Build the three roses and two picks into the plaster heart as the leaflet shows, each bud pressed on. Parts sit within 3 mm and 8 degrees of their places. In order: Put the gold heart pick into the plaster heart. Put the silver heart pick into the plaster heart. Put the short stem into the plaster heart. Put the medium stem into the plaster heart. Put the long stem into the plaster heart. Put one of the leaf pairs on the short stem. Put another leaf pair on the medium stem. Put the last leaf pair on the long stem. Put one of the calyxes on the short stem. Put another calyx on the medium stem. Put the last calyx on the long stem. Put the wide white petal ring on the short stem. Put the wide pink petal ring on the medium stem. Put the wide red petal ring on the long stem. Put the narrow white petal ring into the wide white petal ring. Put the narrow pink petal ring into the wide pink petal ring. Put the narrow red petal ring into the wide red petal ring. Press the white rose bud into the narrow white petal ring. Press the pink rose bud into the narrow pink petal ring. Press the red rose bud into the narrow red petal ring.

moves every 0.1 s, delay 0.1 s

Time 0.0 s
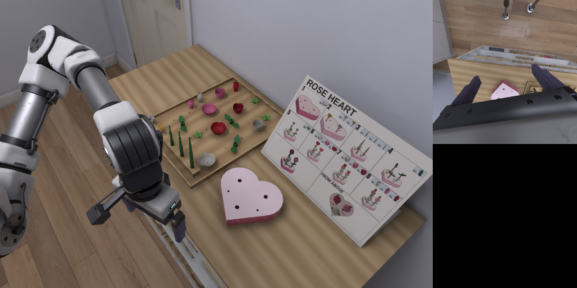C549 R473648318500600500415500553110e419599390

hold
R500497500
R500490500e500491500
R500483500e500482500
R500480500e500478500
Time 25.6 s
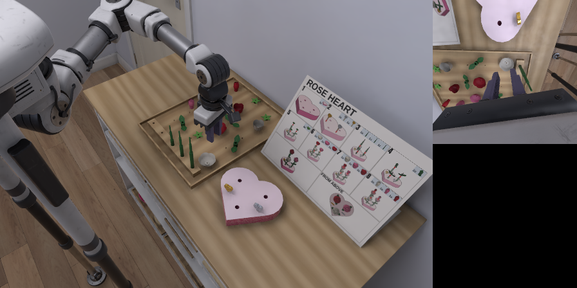C549 R499677403500600500439500421024e435612463

R460495538e442502515
R457498535e440505511
R454503530
R454511521
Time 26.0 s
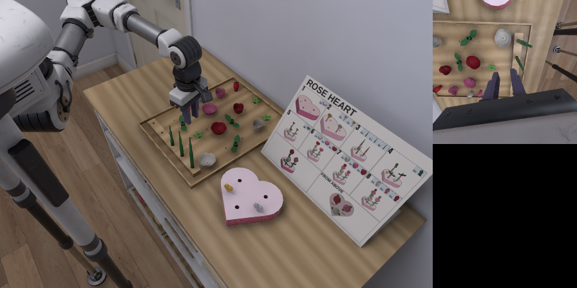C549 R481675418500600500439500421024e409613469

R458517512
R470519504
R483517500
R493510499
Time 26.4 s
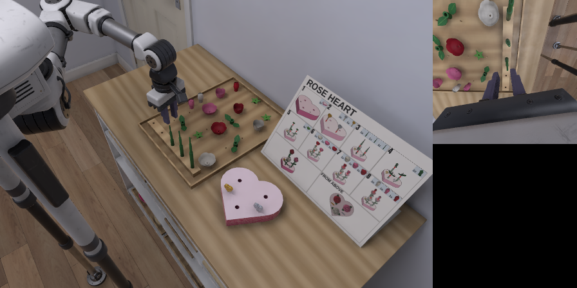C549 R466682423500600500439500421024e389617470

hold
hold
hold
R501507499
R501516499
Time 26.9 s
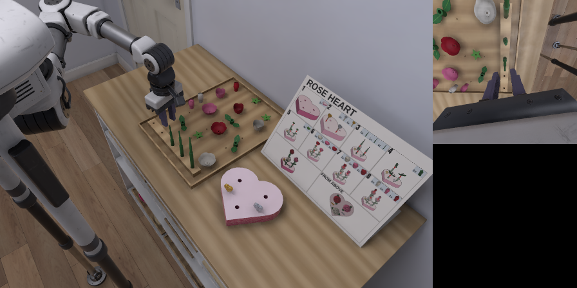C549 R465684422500600500439500421024e388618470

R500524499
R500528499
R500529499
R500528499
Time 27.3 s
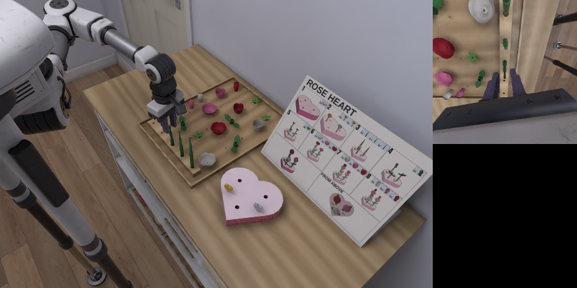C549 R465693422500600500439500421024e389622470

R500524499
R500518500
R500509501
R500503500
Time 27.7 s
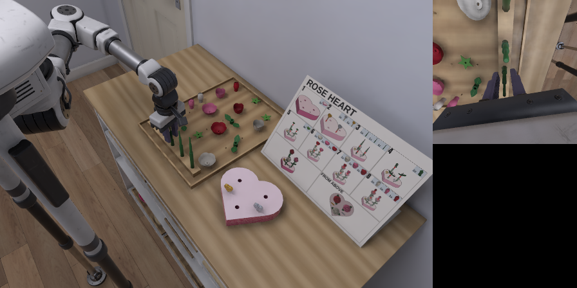C549 R465703422500600500439500421024e391627471

hold
R500500500500500500476
hold
hold
hold
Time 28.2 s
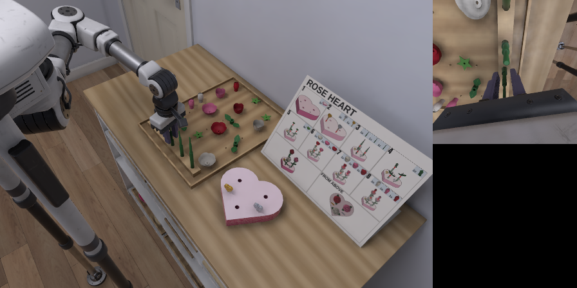C549 R465704422500600500439500421022e391627471

hold
hold
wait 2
R500490500
R501479500
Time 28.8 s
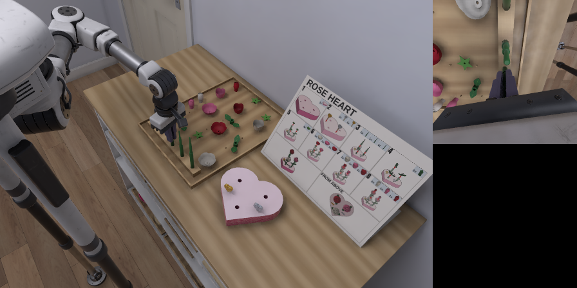C549 R465704422500600500439500421007e391627471

R506472503e501489500
R514472505
R530477501
R544483495
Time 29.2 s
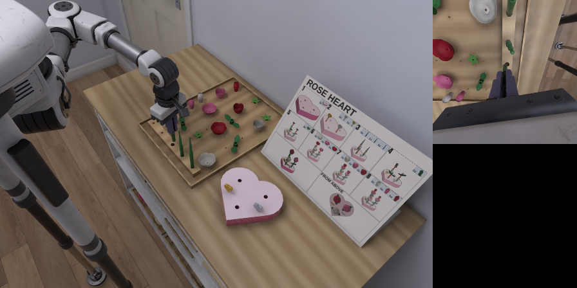C549 R468693423500600500439500421007e391623471

R550487488
R549490482
R547492476
R547493471
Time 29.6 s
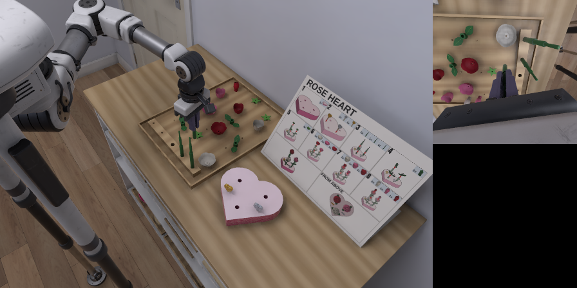C549 R487687419499600500439499421007e413620470

R545495467
R542496464
R539498459
R536499455
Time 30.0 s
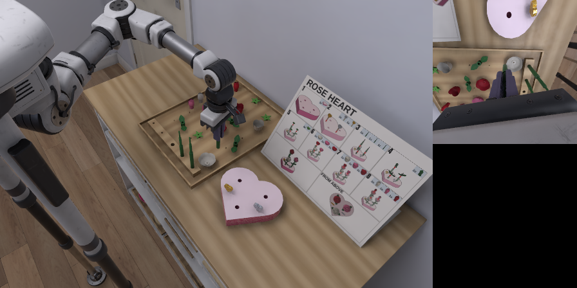C549 R506685405499600500439499421007e437619463

R531501452e547505470
R525502450
R517505448
R510506448
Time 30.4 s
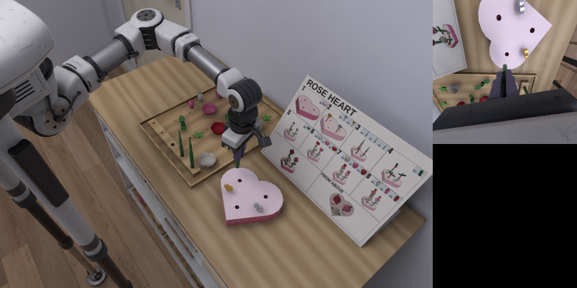C549 R520685385499600500439499421007e458620450

R500509450
R492510456
R489512470
R490512484
